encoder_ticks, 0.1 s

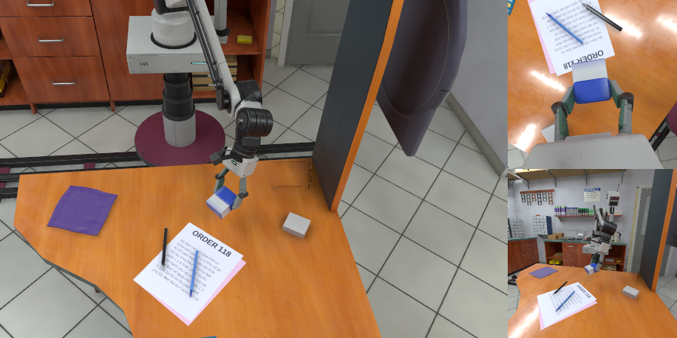R joints -13 59 112 -19 81 67, 930 128 881, 23 -28 -93, -79 -61 -1, 64. Torso joints 266. Base. Camera 1715 14 1862, -66 15 -73, 15 99 7
1897,2721,3326,1827,2967,2813,64,266,0,0,2048

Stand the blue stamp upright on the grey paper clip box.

1902,2745,3272,1912,3027,2881,50,266,0,0,2048
